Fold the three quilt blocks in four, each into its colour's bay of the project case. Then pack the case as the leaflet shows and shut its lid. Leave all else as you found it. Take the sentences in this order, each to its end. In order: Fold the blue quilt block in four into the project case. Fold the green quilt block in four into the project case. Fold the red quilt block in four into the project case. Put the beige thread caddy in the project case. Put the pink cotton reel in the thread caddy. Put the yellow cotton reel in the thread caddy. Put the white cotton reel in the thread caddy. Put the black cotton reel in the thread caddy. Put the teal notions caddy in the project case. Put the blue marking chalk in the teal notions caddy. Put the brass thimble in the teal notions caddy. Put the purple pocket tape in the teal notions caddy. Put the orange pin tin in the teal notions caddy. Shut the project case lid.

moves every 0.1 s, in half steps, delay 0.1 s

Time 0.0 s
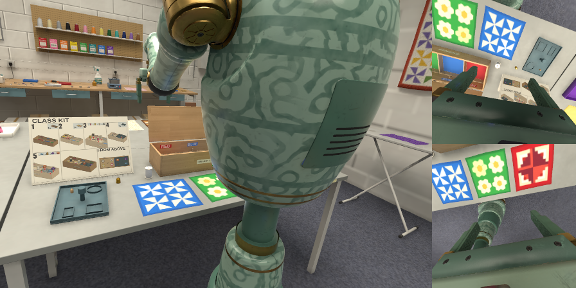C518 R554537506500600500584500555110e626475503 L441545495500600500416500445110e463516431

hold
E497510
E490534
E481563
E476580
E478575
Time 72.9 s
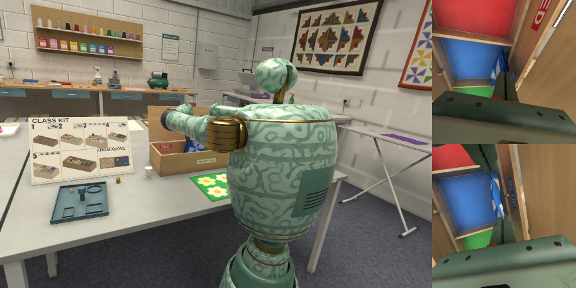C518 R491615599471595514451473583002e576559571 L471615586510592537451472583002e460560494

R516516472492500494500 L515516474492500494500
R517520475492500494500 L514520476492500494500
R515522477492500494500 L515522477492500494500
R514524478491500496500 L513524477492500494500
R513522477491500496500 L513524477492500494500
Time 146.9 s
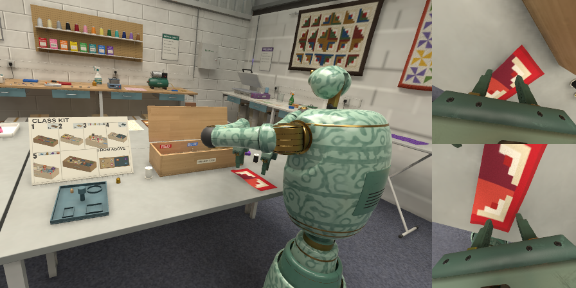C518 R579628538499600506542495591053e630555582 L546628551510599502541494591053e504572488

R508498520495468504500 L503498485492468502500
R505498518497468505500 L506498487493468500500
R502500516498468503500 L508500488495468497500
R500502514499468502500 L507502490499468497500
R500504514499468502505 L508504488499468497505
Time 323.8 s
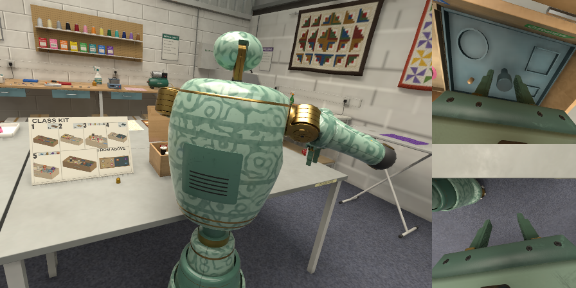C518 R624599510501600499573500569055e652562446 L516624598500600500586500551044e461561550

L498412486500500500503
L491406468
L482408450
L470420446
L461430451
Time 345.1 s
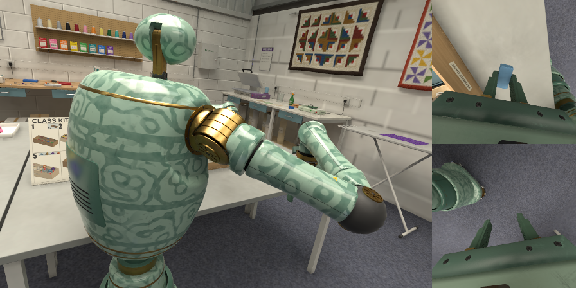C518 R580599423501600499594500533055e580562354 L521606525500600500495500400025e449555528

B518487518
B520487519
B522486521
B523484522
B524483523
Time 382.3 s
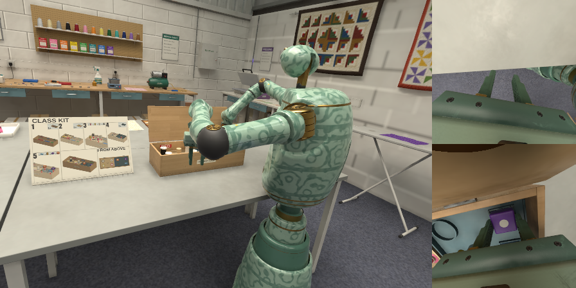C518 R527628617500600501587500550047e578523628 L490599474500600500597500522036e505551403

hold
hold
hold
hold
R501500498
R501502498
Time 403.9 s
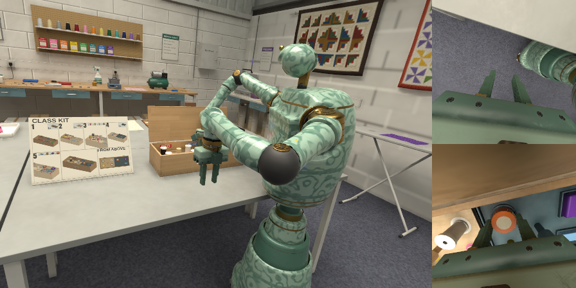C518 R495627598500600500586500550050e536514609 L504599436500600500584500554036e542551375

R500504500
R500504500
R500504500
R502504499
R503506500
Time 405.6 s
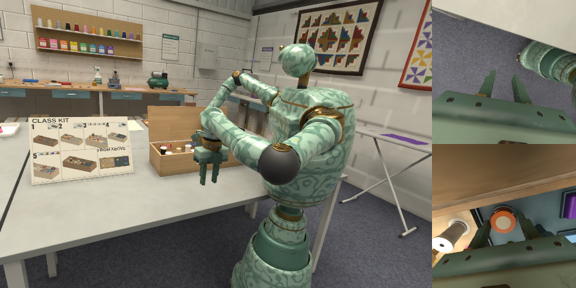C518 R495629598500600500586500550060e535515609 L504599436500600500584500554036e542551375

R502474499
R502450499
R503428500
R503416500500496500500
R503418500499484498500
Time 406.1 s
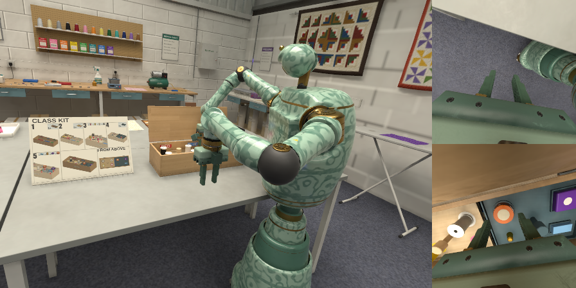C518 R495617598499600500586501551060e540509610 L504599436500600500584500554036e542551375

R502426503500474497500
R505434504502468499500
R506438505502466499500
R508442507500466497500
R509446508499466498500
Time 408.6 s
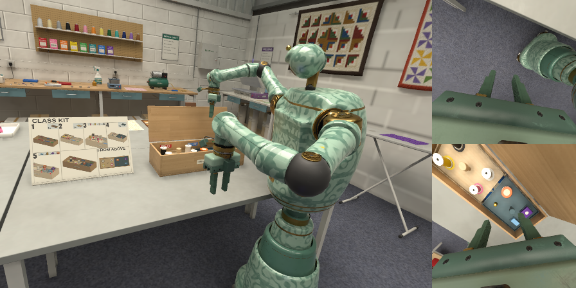C518 R500572589500600500504500600060e569500611 L516599420500600500580500560036e555551364

B475536540
B477533536
B482527529
B487519521
B494510511
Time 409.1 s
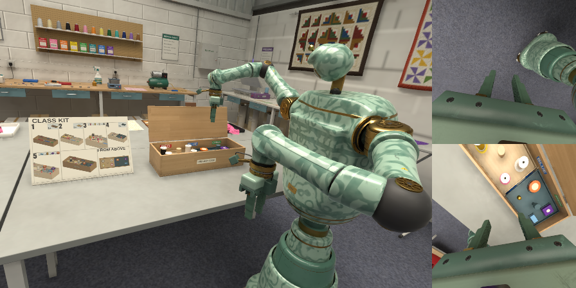C518 R502572559499600500491499600060e567500588 L539599393499600500571500570036e586551342

hold
hold
hold
hold
R502498499
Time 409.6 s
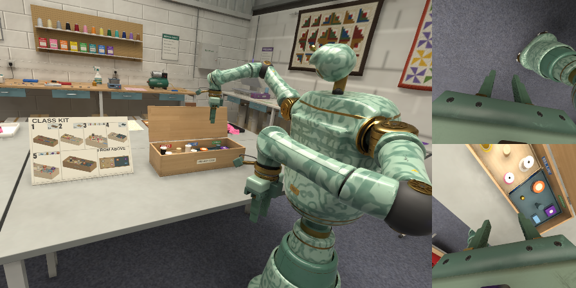C518 R502572557500600500490500600060e567500585 L541599392500600500571500571036e591551339

hold
hold
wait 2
E496495
E483477
E467455
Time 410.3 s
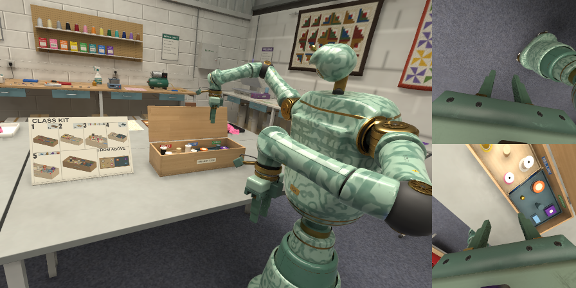C518 R502572557500600500490500600060e567500585 L541599392500600500571500571036e591551339

E458442
E464450
hold
hold
hold
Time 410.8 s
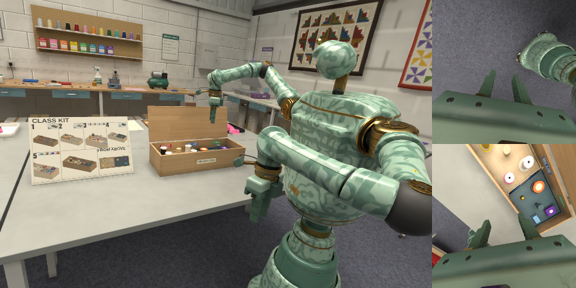C518 R502572557500600500490500600060e567500585 L541599392500600500571500571036e591551339

hold
hold
hold
R500496503500500500503
R493482515503496500500
R484466529507490502492
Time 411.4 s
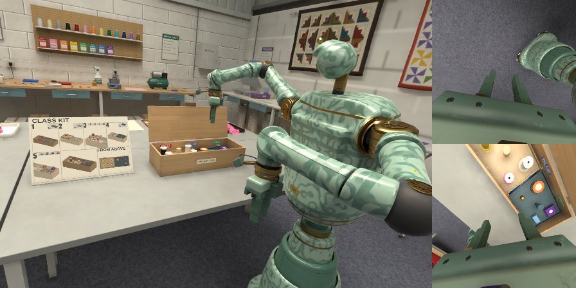C518 R502571558500600500490500599063e567500585 L541599392500600500571500571036e591551339

R473450547511486505500
R464440563514482505489
R462440570515480507500
R460448571515480507495
R458458575516480505500
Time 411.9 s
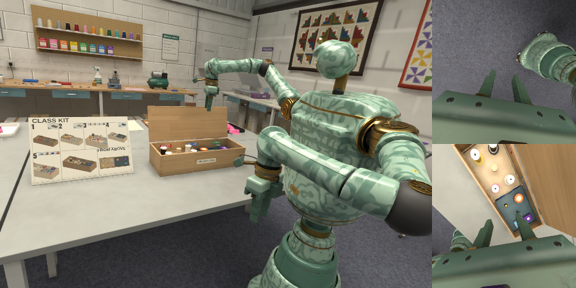C518 R493558572494599510475489596044e567498584 L541599392500600500571500571036e591551339

R457470576516480505497
R457482576516480505500
R455492577516484505500
R453498579516486505500
R452502580515488507496
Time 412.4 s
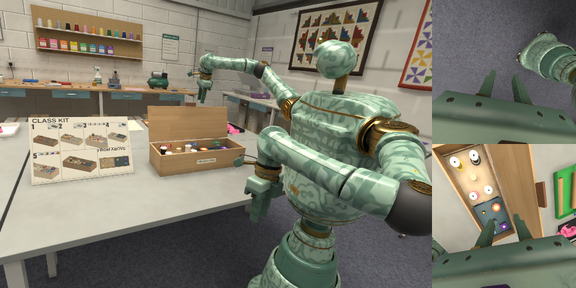C518 R482552593488597522460475588041e562501583 L541599392500600500571500571036e591551339

R450508581514490505500
R451512578514492505500
R458514565514492505500
R471514548511494505500
R486508528
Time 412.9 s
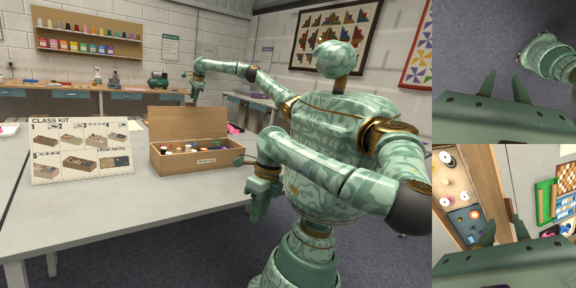C518 R470554612483593531454464581037e551507580 L541599392500600500571500571036e591551339

R494502509502498503503
hold
hold
R501500502500500500496
hold
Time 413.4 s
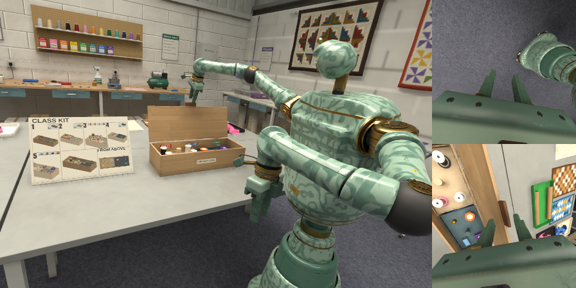C518 R468555614481593532453462580040e549508579 L541599392500600500571500571036e591551339

hold
R500498500
hold
hold
R498510504500500500503
R496522508501500502496
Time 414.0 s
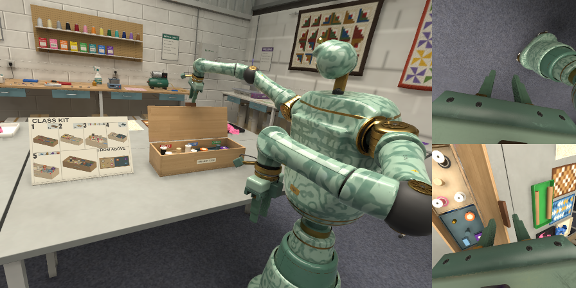C518 R468555614481593532453463580036e549509579 L541599392500600500571500571036e591551339

R495528511
R495528511500500500493
R495526511
R494524509
R496516505
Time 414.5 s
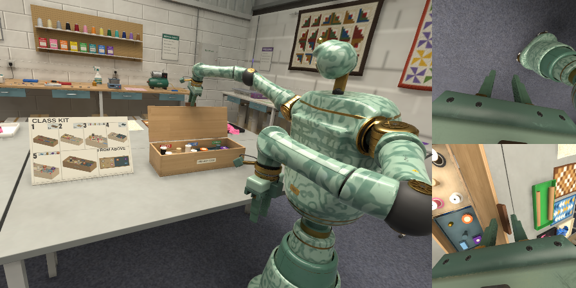C518 R467562616481593532453462580030e547512579 L541599392500600500571500571036e591551339

hold
hold
hold
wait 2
R503498498
R507496492501500502500
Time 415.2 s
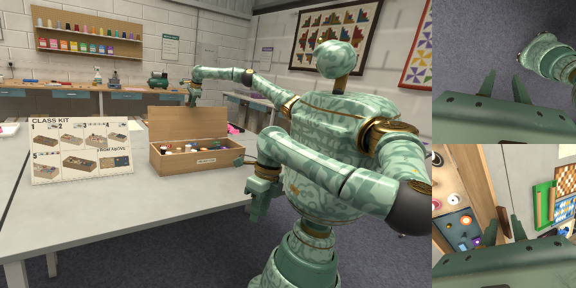C518 R466564617481593532453462580030e547513579 L541599392500600500571500571036e591551339

R507496490
R506494491503500500500
R506496491
R506496491
R507496490501500502500
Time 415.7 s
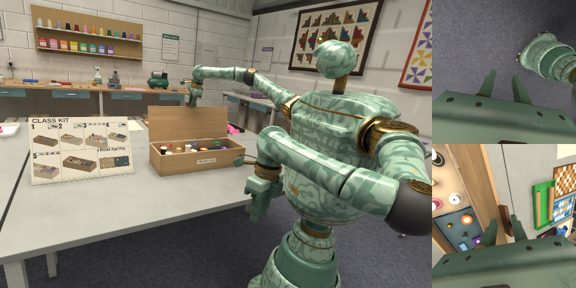C518 R468563615480592534453461579030e549511581 L541599392500600500571500571036e591551339

R507496490
R506496491
R506498491
R506498491501500502500
R506498491
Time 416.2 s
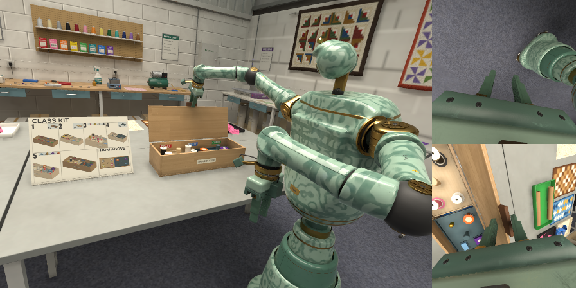C518 R469563613479591535454460579030e552510582 L541599392500600500571500571036e591551339

R505498494
R503498498
hold
hold
R505498494
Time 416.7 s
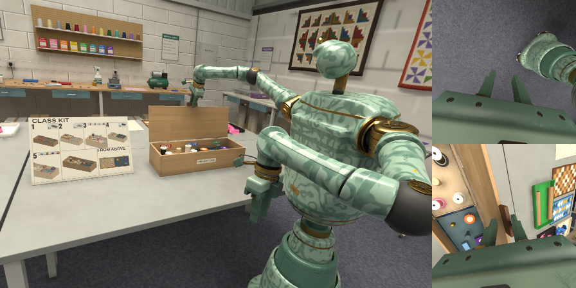C518 R470562611479591535454459579030e553510583 L541599392500600500571500571036e591551339

R508496487503500500500
R511496482
R513496481503500500500
R513496481502500503500
R513496481502500503500
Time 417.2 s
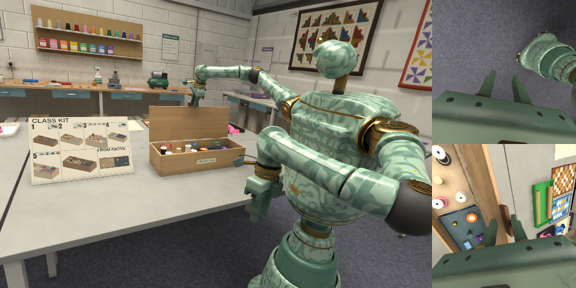C518 R472562608478590537454457578030e556508584 L541599392500600500571500571036e591551339

R515498477503500500500
R517500475503500500500
R516500474504500502500
R517502475
R517504473503500500500
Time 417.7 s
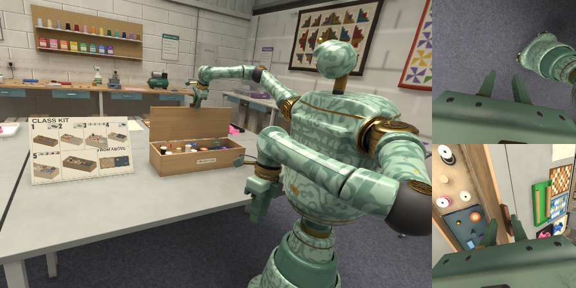C518 R476562601476588540455453576030e560507586 L541599392500600500571500571036e591551339

R518504470504500502500
R519504469505500504500e514496505
R521506467504500502500e512496503
R522510466504500502500e508492501
R521510465504500502500e506490498
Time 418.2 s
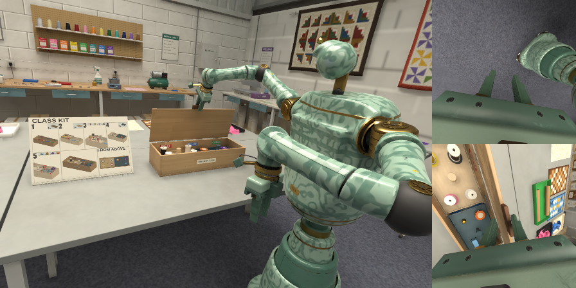C518 R481563593474586544456449574030e564505587 L541599392500600500571500571036e591551339

R521512465504500502500
R521516465505500504500
R521518465505500504500
R522518466504500502500
R521520467504500502500
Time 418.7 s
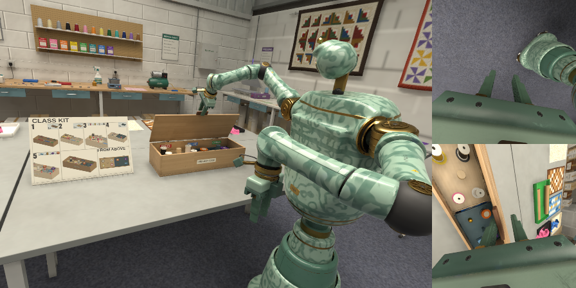C518 R486567583472583548458444572030e565502586 L541599392500600500571500571036e591551339

R519522469505500504500
R519524469507500502500
R519524469506500501500
R519526469504500502500
R519528471505500504500
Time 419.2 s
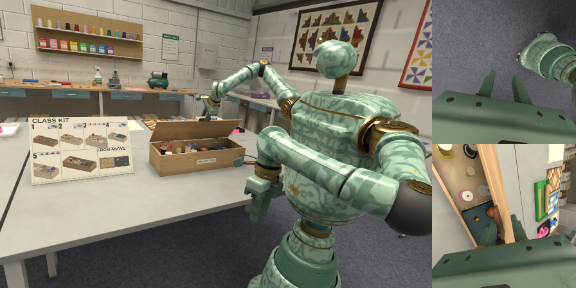C518 R491574575470580552460440569030e563499582 L541599392500600500571500571036e591551339

R517530473505500504500
R517530475504500502500
R515532477504500502500
R513534478505500504500e471508484
R512534479505500504500
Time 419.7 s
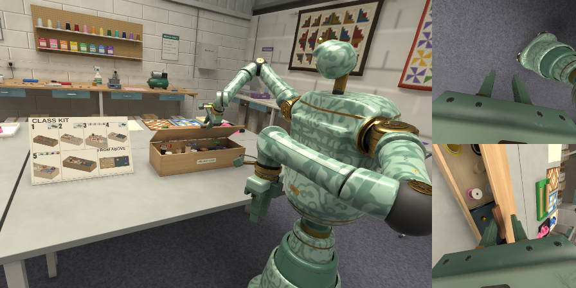C518 R495582568467576556462435566030e557498578 L541599392500600500571500571036e591551339

R512536479504500502500
R511536482505500504500
R513536483505500504500
R511534485504500502500
R508534487504498502500
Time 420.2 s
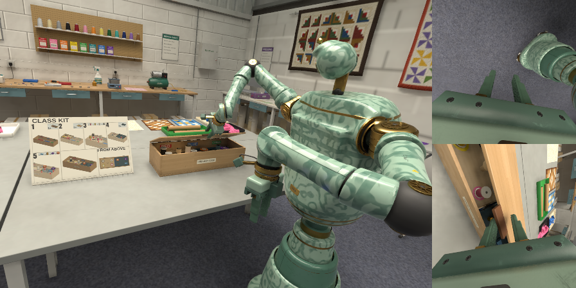C518 R498592563465572560464431563030e547500571 L541599392500600500571500571036e591551339

R507532490504498502500
R507532490504500502500e472530493
R507530492504500502500e478538504
R505530496502500503500e479532498
R505528496504500502500e479522488
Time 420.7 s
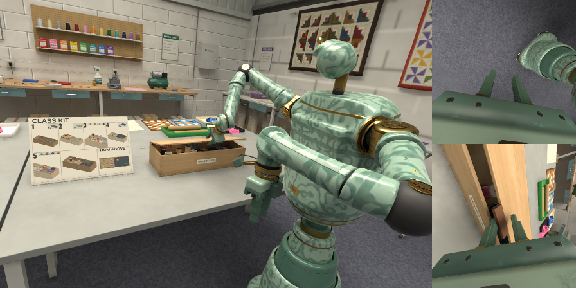C518 R500601560464569563465428560030e539506567 L541599392500600500571500571036e591551339

R502524496504500502500
R502522499
R502518499501500502500
R503514500501500502500
R501510502503500500500
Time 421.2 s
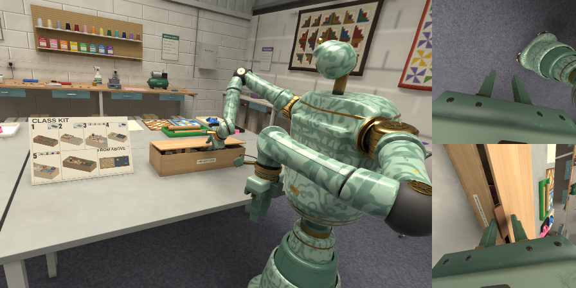C518 R500608559463567564467426558030e534511564 L541599392500600500571500571036e591551339

R500506500
hold
hold
hold
R501500502
R500504500501500502500e500512510
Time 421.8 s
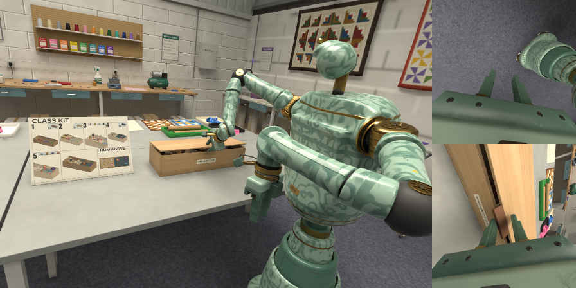C518 R501609559463566565467425557030e533513562 L541599392500600500571500571036e591551339

R500506500e499518513
R501508502e500518510
R501508502501500502500e498514504
R500508503e497512502
R500506503
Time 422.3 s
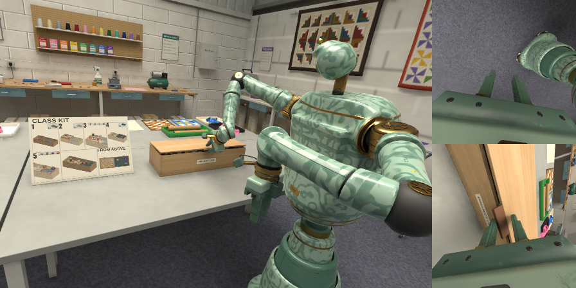C518 R501611559462565565467424557030e532517564 L541600391500600500571500571036e591551339

R501506502501500502500
R501508502
R500506500
R500504500501500502500
R500504500
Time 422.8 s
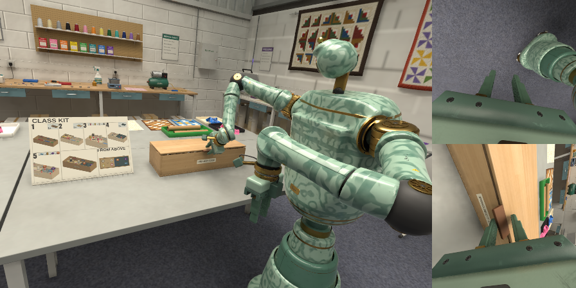C518 R501613559462565566468424556030e531518563 L541600392500600500571500571036e591551339

R500504500
R500504500
R500504500
R500504500503500500500
R500504500
